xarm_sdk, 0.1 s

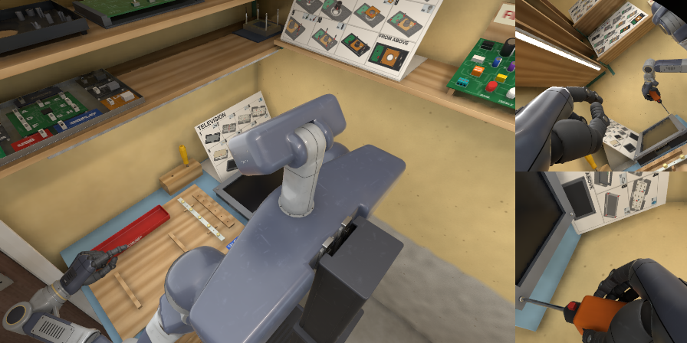R 342 -518 1011, -18 -67 -72, 97 -23 -3, 36, tips 15 21 124, 21 71 125, 4 71 125, -12 71 122, -28 71 110. L 426 305 1044, 2 -84 -54, -1 54 -84, 0, tips 33 -78 95, 28 -109 122, 5 -40 64, -10 -37 59, -22 -38 55. Base. Camera -147 290 1828, 49 -50 -72, -72 -70 -1
right.set_servo_cartesian([341.6, -518.0, 1011.3, -177.7, 43.9, 78.5])
right.set_gripper_position(317)
right.move_thumb(15.2, 20.6, 124.3)
right.move_index(21.3, 71.3, 125.3)
right.move_middle(4.0, 71.5, 125.5)
right.move_ring(-11.9, 71.0, 121.7)
right.move_little(-27.5, 70.7, 109.6)
left.set_servo_cartesian([425.5, 305.3, 1044.2, -122.9, 0.1, -178.8])
left.set_gripper_position(0)
left.move_thumb(32.9, -78.4, 94.7)
left.move_index(28.3, -109.3, 121.6)
left.move_middle(5.3, -40.1, 64.0)
left.move_ring(-9.5, -37.4, 58.6)
left.move_little(-21.8, -37.7, 54.8)
base.move(0.0, 0.0, 0.0)

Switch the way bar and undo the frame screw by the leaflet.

right.set_servo_cartesian([341.2, -520.6, 1007.1, -177.7, 44.0, 78.5])
right.set_gripper_position(187)
right.move_thumb(14.4, 58.6, 110.3)
right.move_index(20.4, 50.4, 118.2)
right.move_middle(4.7, 60.8, 122.2)
right.move_ring(-11.4, 64.5, 119.9)
right.move_little(-26.5, 68.7, 108.6)
left.set_servo_cartesian([425.4, 305.2, 1044.4, -122.8, 0.0, -178.9])
left.move_thumb(33.0, -77.7, 95.2)
left.move_middle(5.5, -40.2, 64.6)
left.move_ring(-9.5, -37.4, 59.3)
left.move_little(-22.3, -37.4, 55.3)
base.move(-0.1, 0.0, 0.0)
